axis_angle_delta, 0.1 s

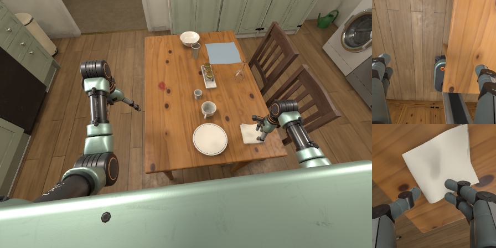R 410 -435 809, 0 -1 -100, 90 -44 1, 37, tips 0 -30 146, 12 24 147, -12 24 147. L 544 237 950, 0 0 -100, 0 -100 0, 126, tips 0 75 145, 12 -74 147, -12 -74 147. Camera 118 -9 1555, 47 -6 -88, -12 -99 0

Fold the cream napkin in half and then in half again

right position: -0.2 0.5 -1.3; rotation: -0.32 -0.79 0.52 0.1; gripper: 2.9; thumb: 0.0 0.6 0.0; index: 0.0 -0.3 0.0; middle: 0.0 -0.3 0.0
left position: 0.0 0.0 0.0; rotation: -0.66 -0.75 -0.04 0.1
